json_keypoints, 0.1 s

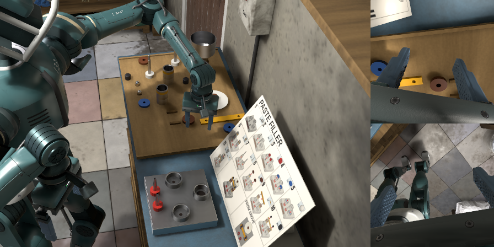R 310 -279 389, 0 0 -100, 0 -100 0, 110. L 443 323 119, -1 0 -100, -99 -17 1, 62. Base. Camera 695 -754 1227, -19 68 -71, 95 30 3
{"right": {"points": [309.7, -279.6, 509.0, 309.8, -214.5, 389.0, 309.8, -344.5, 388.9]}, "left": {"points": [444.4, 322.4, 238.9, 402.5, 315.9, 119.4, 483.5, 329.5, 118.4]}, "base": [0.0, 0.0, 0.000]}

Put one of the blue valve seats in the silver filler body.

{"left": {"points": [469.0, 369.1, 230.3, 430.6, 352.8, 110.5, 505.1, 387.4, 110.1]}}
